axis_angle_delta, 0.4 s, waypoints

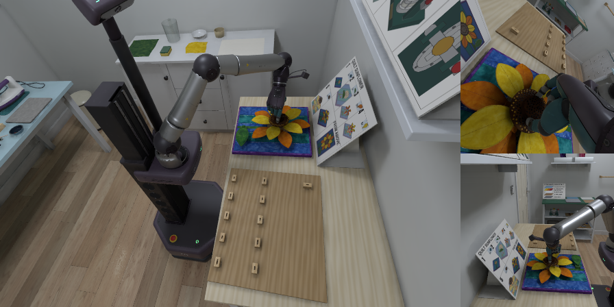R 522 230 101, 0 0 -100, -15 -99 0, 28, tips 14 17 124, 14 76 125, 7 45 63, -10 43 56, -22 42 51. Base. Camera 514 -606 883, -18 60 -78, 98 16 -11

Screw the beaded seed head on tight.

position: 0.0 0.0 0.0; rotation: -0.14 0.13 -0.98 1.6; gripper: 3.2; thumb: 0.0 -0.3 0.0; index: 0.0 0.3 0.0; middle: 0.0 0.0 0.0; ring: 0.0 0.0 0.0; little: 0.0 0.0 0.0
base: 0.0 0.0 0.0
